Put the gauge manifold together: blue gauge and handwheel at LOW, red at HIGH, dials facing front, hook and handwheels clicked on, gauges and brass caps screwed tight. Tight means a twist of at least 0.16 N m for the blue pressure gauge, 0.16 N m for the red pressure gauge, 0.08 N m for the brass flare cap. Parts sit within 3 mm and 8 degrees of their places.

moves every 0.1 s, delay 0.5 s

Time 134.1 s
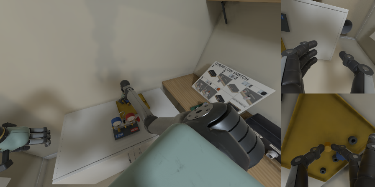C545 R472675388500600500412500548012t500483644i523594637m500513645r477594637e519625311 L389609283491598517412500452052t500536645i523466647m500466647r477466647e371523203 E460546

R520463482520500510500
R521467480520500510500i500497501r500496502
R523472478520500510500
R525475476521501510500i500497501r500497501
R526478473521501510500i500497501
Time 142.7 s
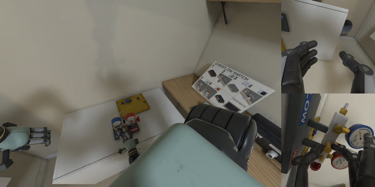C545 R475666324463500593464408485013t500483645i523585642m500513646r477582643e568633250 L389609283491598517412500452052t500536645i523466647m500466647r477466647e371523204 E460546

R503501499478500555500
R503501499478500555500i500500499m500482492
R502501499478500555500e494493484
R502501499479500552500t500510496i500501499m500486494
R502501499487500531500t500503499i500501500m500495498
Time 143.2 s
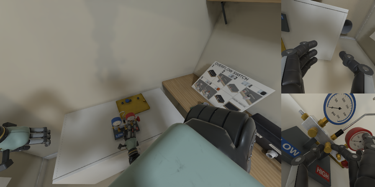C545 R475666324463499593553418520013t500483645i523583643m500513646r477578645e566630241 L389609283491598517412500452052t500536645i523466647m500466647r477466647e371523204 E460546

R502501499498500505500t500499500i500499501m500501500
R501500499509500478500i500499501
R501500499517500457500t500499500m500501500
R501499500521500447500
R501499500521500446500t500497500m500502500
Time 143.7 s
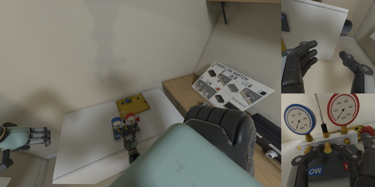C545 R475666324464499593592515536013t500483645i523581644m500513646r477578645e563626231 L389609283491598517412500452052t500536645i523466647m500466647r477466647e371523204 E460546

R501499500521500445500t500496500m500503500e507508521
R501499500521500446500
R501499500522500446500t500499500i500509495m500503500r500510495
R501499500522500445500i500513492r500514492
R501499500521500446500i500512492r500517490
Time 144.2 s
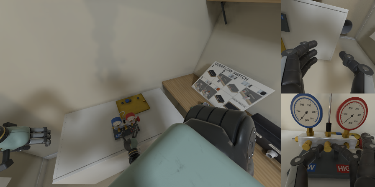C545 R475667324464500593590475535017t500481645i523581644m500516647r477578645e564628235 L389609283491598517412500452052t500536645i523466647m500466647r477466647e371523204 E460546

R501500499521500447500t500502500i500515488m500498500r500518487
R501500500522500446500t500505500m500495500e499505519
R501500500521500449500t500505500
R501499500513500468500t500505500m500495500
Rt500502499m500496499r500501499
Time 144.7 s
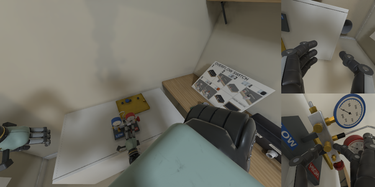C545 R475666324463500593528405511024t500477645i523585642m500519647r477582643e567631245 L389608283491598517412500452052t500536645i523466647m500466647r477466647e371523204 E460546

Rt500508496i500498502m500486494r500497503
Rt500515493i500496504m500477489r500494505
R501500500498500504500t500516493i500494505r500494505
R501500499491500523500i500494505m500477489r500494505
R501499499483500544500t500516493i500494505m500476488r500494505
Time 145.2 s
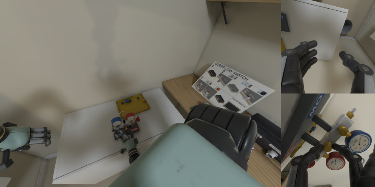C545 R475666324463500593436427474017t500482645i523602629m500516647r477602629e568633253 L389609283491598517412500452052t500536645i523466647m500466647r477466647e371523204 E460546

R501499499479500554500i500493505r500493505
R501499499478500555500i500493505r500493505e498496485
R501499499478500554500i500493504r500493504
R502500499478500555500i500493504r500493504
R502500499478500555500i500493504
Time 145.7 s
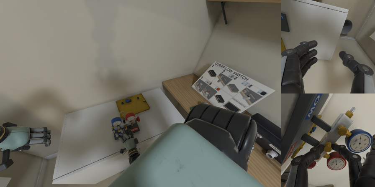C545 R475666324463500593446418479013t500483644i523597634m500514646r477597634e568633252 L389609283491598517412500452052t500536645i523466647m500466647r477466647e371523204 E460546

R501499499479500554500i500493504r500494503
R501500499479500555500i500493503e496495484
R501500499478499555500r500496502
R501500499478499555500i500496501r500496502
R501500498480500551500t500512495i500499501m500482492r500497501
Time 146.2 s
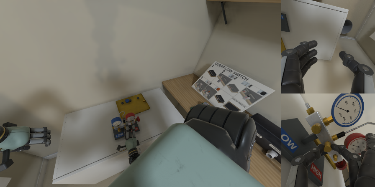C545 R475667324464500593545412517012t500483644i523587640m500513646r477587641e566631242 L389609283491598517412500452052t500536645i523466647m500466647r477466647e371523204 E460546

R502499498488500531500t500504499i500501500m500494498r500500499
R502499499497500507500t500499500m500501500r500502499
R501499499509500478500r500503499
R501499499518500456500e508507518
R501499500521500447500t500499499m500500499
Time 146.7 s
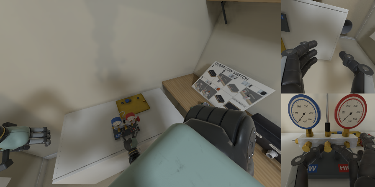C545 R475667324463500593593504537012t500483644i523578644m500513646r477580644e563627233 L389608283491598517412500452052t500536645i523466647m500466647r477466647e371523204 E460546

R501499500521500445500t500497500m500501500
R501499500521500446500t500497500m500502500
R501499500522500445500m500502500
R500499500522500446500t500499500i500507496m500503500r500506497
R501500500521500447500i500514492r500513492e502506520
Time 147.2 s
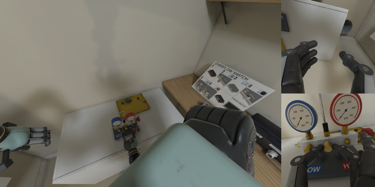C545 R475666324464500593593497536017t500482644i523579645m500516647r477581644e564627233 L389608283491598517412500452052t500536645i523466647m500466647r477466647e371523204 E460546

R501499500522500446500i500514492r500513491
R501499500522500446500i500518487m500499500r500516488
R501500500521500446500t500503500m500496500
R501500500520500450500
R501500500513501469500m500496500
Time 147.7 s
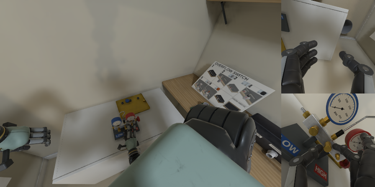C545 R475666324463500593548414519021t500479644i523579645m500518646r477582644e567631243 L389609283491598517412500452052t500536645i523466647m500466647r477466647e371523204 E460546

R501499500505501489500t500503500m500496500
Rt500503500
Rt500507497i500499501m500488495r500498502
R501499500498500504500t500516493i500497503m500476487r500494505
R501499500490500523500t500521490i500494505m500469482e500499497
